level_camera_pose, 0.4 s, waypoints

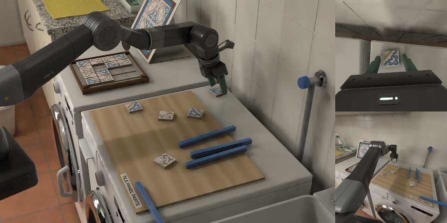R 176 900 1586, 26 95 16, 53 0 -85, 62. Base. Camera 928, -1 54 84, 100 1 0
R544725647526595516553500415062 B500500500

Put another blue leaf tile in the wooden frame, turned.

R544727647526595517553500415040
